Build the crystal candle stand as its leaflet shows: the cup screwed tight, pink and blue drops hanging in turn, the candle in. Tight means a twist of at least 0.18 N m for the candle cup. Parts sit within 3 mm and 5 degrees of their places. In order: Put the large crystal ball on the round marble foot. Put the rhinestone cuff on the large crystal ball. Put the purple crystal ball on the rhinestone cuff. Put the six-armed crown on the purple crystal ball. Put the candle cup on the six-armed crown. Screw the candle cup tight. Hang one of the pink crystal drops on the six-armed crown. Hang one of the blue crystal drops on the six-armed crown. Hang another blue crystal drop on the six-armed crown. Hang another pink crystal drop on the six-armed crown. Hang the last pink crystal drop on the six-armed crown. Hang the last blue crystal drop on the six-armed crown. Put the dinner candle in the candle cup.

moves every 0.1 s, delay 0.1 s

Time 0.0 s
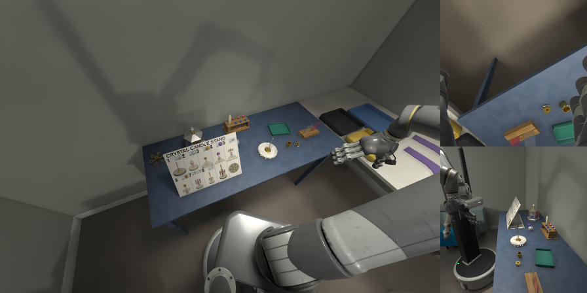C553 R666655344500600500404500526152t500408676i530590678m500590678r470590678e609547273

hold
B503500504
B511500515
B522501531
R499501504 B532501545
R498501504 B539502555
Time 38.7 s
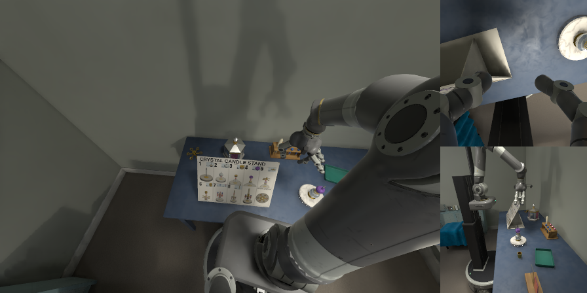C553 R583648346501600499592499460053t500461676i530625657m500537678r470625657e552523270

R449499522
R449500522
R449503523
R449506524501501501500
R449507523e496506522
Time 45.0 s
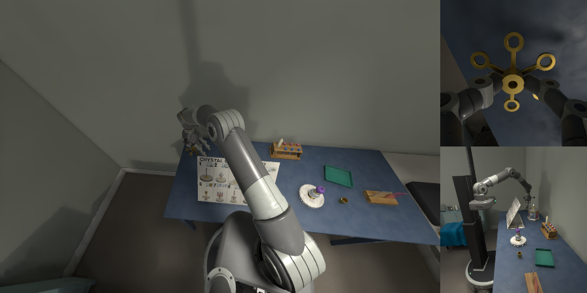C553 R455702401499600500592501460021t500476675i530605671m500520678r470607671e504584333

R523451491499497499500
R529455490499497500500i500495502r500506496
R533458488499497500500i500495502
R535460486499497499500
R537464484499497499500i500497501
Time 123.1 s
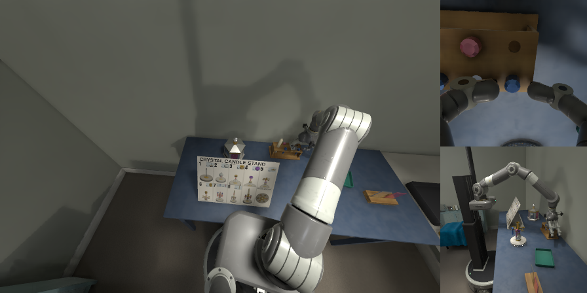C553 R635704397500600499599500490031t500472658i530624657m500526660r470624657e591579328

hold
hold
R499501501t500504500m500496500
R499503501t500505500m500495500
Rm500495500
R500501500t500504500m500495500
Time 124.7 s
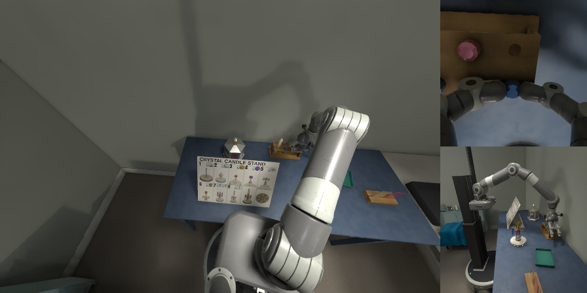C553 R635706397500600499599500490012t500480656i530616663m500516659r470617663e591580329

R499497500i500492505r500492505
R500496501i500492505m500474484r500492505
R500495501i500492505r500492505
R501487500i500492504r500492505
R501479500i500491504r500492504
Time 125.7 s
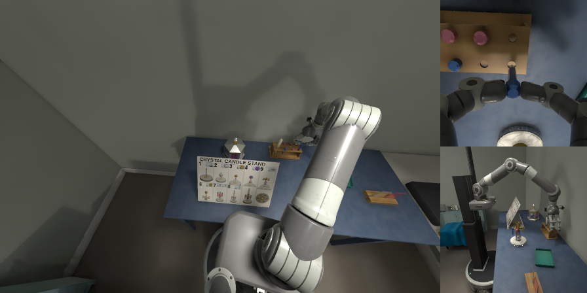C553 R635689397501600500599499489012t500480657i530595676m500516659r470597675e588570325

R506475461499510501500
R507479452499513500500
R506482449499516500500
R505486449500517501500
R507488449500517501500
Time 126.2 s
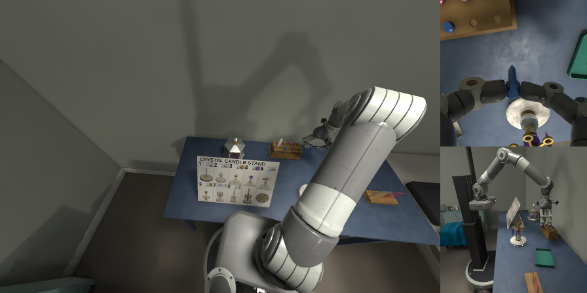C553 R638675376501600500595499468012t500480657i530594676m500516659r470594677e585552311

R510489450499517500500
R511490451499517500500
R510493452499516501500
R510495452499515501500
R508497457499511500500
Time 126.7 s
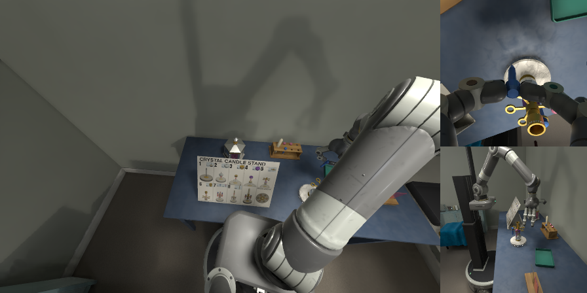C553 R643669349500600500580500439012t500480657i530594676m500516659r470594677e582540297

R507499463499508500500
R504503473499505500500
R504506483499503500500
R501505492
hold
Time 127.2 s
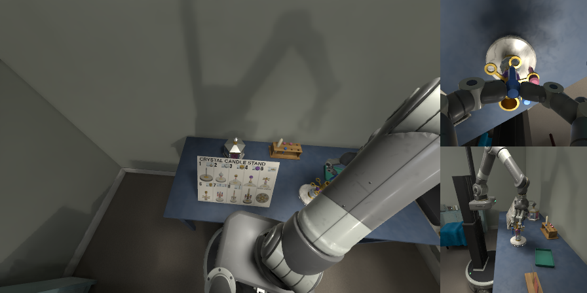C553 R646670331500600500570500428012t500480657i530594676m500516659r470594677e582537291

hold
hold
R501505500
R501511499
R500514499
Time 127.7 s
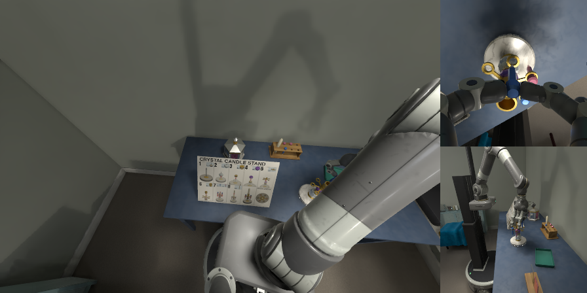C553 R646671330500600499570500428012t500480657i530594676m500516659r470594677e582537291

R499514500
R500519500
R500525500
R501526500
R500522500e513509505
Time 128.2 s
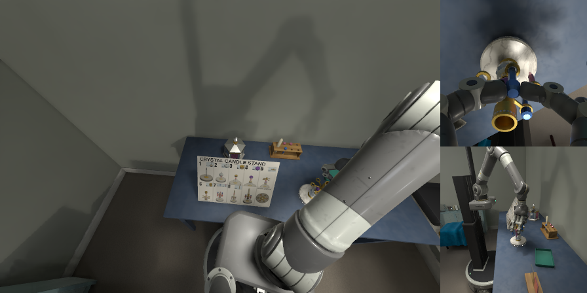C553 R647681330500600499570500428012t500480657i530594676m500516659r470594677e587541295

R499516500e510506502
R499510500e505505502
R500506500e502503502
hold
hold
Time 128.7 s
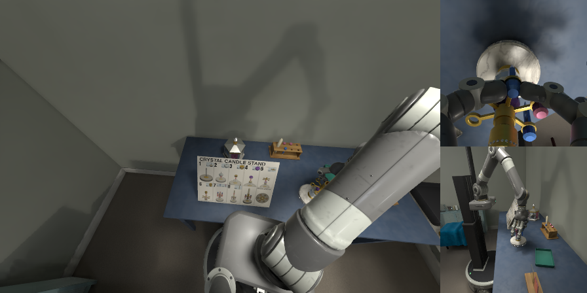C553 R646690330500600499570500428012t500480657i530594676m500516659r470594677e591545297

hold
hold
Rt500507497m500486493
Rt500499500m500499500
Rt500498500m500501500
Rt500498500m500502500
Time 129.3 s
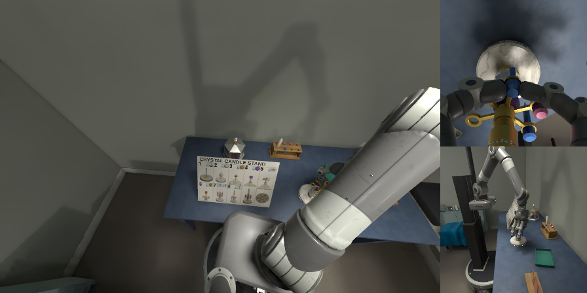C553 R647690330500600499570500428014t500479657i530594676m500517660r470594677e591545297

Rt500497500m500503500
Rt500493500i500509496m500508500r500509496
Rt500492500i500517491m500509500r500517491
Rt500496501i500520488m500506500r500517490
Ri500516489m500502500r500515490
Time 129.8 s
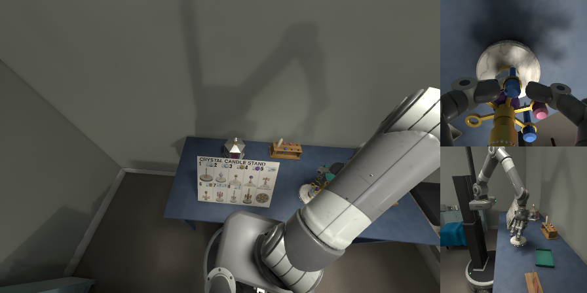C553 R647690330500600499570500428029t500472657i530605671m500525660r470605671e591545297

Ri500515489r500513490
R499495500r500512490
R499486501i500507494r500509493
R498479508500501500500
R495476520
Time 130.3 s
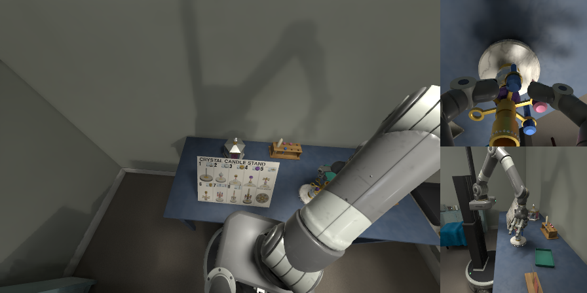C553 R646686331500600499570500428031t500472658i530623658m500526660r470624658e589544296

R491481534500502500500
R489490544500504500500i500501499
R487498548500504500500
R487501548500504500500
R487504548500505500500
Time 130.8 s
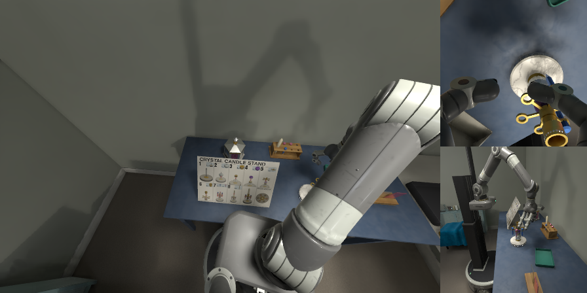C553 R641679352500600500565500424031t500472658i530624657m500526660r470624657e583544303

R487508547500505500500
R487510547501505500500
R487510547501505500500
R487509547501505500500
R487510549501505500500
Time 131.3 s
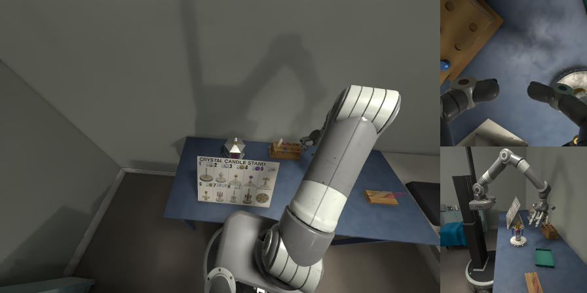C553 R633684378500600499557499418031t500472658i530624657m500526660r470624657e579555318

R488512548501505500500
R488514546501504500500e499531522
R488514541501503500500e499529519
R489513532501503500500e497525516
R491512523e498519511
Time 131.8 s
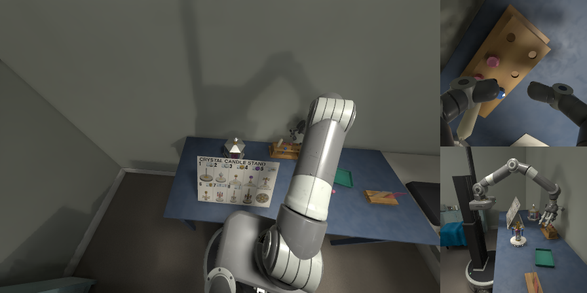C553 R626691403499600499550499413031t500472658i530624657m500526660r470624657e577572331

R496510514501501499500
R500507507
R500503503
hold
hold
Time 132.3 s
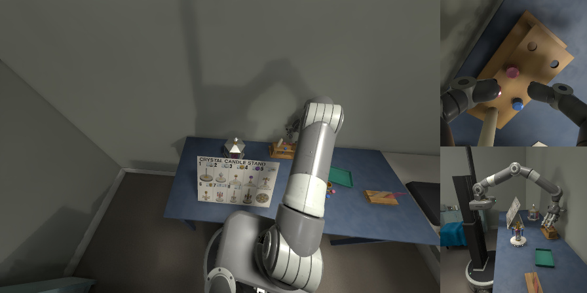C553 R625695409500600500549500413031t500472658i530624657m500526660r470624657e577579335

hold
R500507500
R499515500
R498519500
R499518500
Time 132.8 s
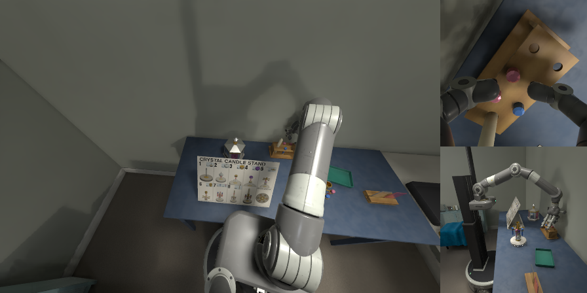C553 R624699409500600500549500413031t500472658i530625657m500526660r470624657e577581336

R500514498
R501510498
hold
hold
hold
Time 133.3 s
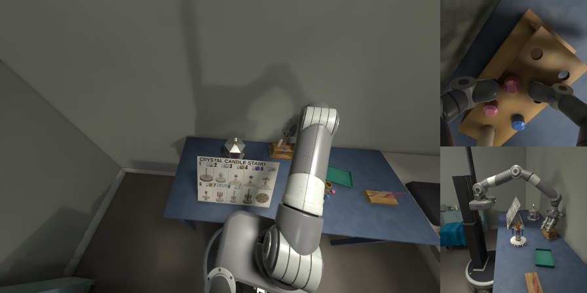C553 R624705408500600500549500413031t500472658i530625657m500526660r470624657e578584337

R500500500
R500501500t500504500m500496500
R500503500t500505500m500495500
R500505500m500495500
Rt500504500m500495500
R500501500t500503500m500495500
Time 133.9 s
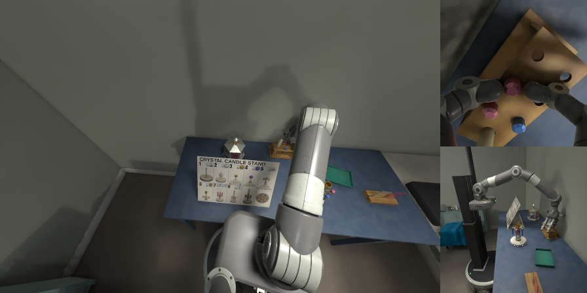C553 R624706408500600500549500413022t500476658i530625657m500521660r470624657e578585337

Rt500503500m500495500
Rt500503500m500495500
Rt500499500m500499500
Rt500505497i500498502m500491495r500498501
Rt500511493i500495504m500481488r500495504
Rt500516491i500493506m500475484r500492507
